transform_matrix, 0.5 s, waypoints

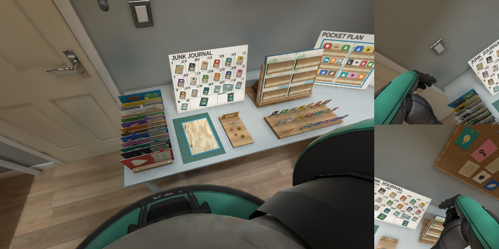R 449 -425 537, -2 11 -99, 97 -23 -5, 72, tips 15 -12 123, 15 106 124, 6 43 74, -10 40 66, -22 39 60. L 476 49 504, 0 0 -100, -100 0 0, 96, tips 15 12 123, 21 -106 124, 4 -106 125, -13 -107 122, -28 -104 102. Base. Head -14 54. Camera 83 -18 578, 54 -14 -83, -25 -97 1
right matrix: 0.232 0.972 -0.022 0.449 0.968 -0.228 0.107 -0.425 0.099 -0.046 -0.994 0.537; gripper: 0.072; thumb: 0.015 -0.012 0.123; index: 0.015 0.106 0.124; middle: 0.006 0.043 0.074; ring: -0.010 0.040 0.066; little: -0.022 0.039 0.060
left matrix: 0.000 -1.000 -0.002 0.476 -1.000 0.000 0.000 0.049 0.000 0.002 -1.000 0.504; gripper: 0.096; thumb: 0.015 0.012 0.123; index: 0.021 -0.106 0.124; middle: 0.004 -0.106 0.125; ring: -0.013 -0.107 0.122; little: -0.028 -0.104 0.102
base: 0.000 0.000 0.000
head: -0.249 0.947

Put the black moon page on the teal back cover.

right matrix: 0.494 0.867 -0.062 0.421 0.848 -0.465 0.254 -0.456 0.192 -0.178 -0.965 0.423; index: 0.016 0.106 0.124; middle: 0.007 0.044 0.075; little: -0.021 0.040 0.060
left matrix: 0.000 -1.000 -0.002 0.476 -1.000 0.000 0.001 0.049 -0.001 0.002 -1.000 0.503
